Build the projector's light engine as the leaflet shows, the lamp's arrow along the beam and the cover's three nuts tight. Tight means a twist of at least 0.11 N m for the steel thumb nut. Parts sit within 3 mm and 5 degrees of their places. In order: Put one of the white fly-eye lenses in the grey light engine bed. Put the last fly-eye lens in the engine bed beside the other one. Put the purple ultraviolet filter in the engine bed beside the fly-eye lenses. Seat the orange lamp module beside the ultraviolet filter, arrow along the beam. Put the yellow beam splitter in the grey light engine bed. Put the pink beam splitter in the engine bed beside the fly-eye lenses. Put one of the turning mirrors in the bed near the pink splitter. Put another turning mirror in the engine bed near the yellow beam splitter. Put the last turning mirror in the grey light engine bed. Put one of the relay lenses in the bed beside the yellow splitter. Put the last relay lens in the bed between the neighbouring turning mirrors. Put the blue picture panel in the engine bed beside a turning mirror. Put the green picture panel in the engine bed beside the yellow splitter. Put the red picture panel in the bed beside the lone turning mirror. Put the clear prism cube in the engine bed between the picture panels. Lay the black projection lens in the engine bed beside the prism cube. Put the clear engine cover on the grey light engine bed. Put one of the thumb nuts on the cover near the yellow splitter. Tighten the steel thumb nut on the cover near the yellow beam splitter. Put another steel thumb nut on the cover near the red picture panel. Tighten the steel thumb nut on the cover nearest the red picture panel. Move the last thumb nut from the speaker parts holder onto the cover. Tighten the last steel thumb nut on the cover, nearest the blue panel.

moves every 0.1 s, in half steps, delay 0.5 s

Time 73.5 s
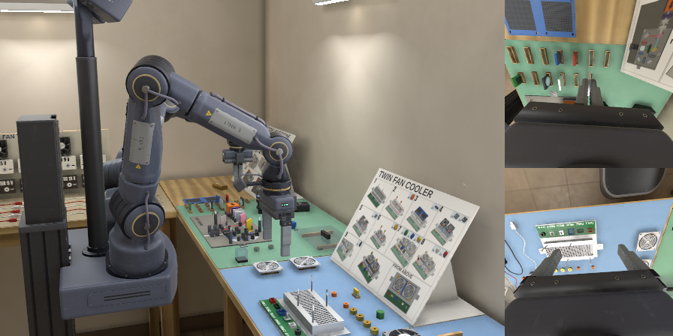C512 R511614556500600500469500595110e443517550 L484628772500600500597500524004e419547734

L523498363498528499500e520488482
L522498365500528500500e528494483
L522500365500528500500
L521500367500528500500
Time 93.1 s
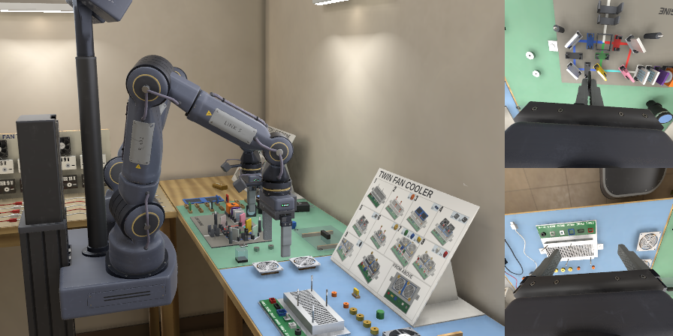C512 R511614556500600500469500595110e443516550 L497634684500600500470500595004e436529701

hold
hold
L497500501
L499500502
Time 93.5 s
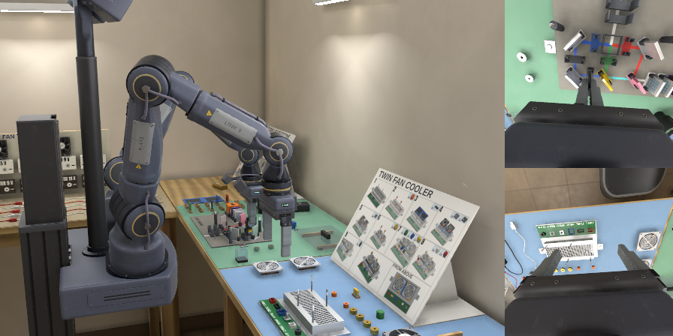C512 R511614556500600500469500595110e443516550 L497640683500600500469500595004e439531702

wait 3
L497500501
L497502503502500501500
L499504504502502501500
L499508502
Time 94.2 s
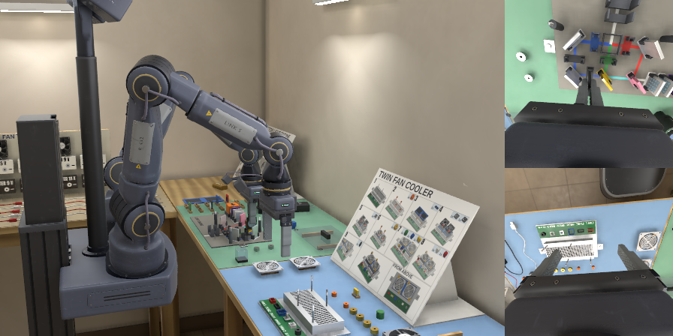C512 R511614556500600500469500595110e443516550 L497640684500600500469500595004e439531702

L497510501
L497510501
L498510499
L498512499
L498512499
L497510501
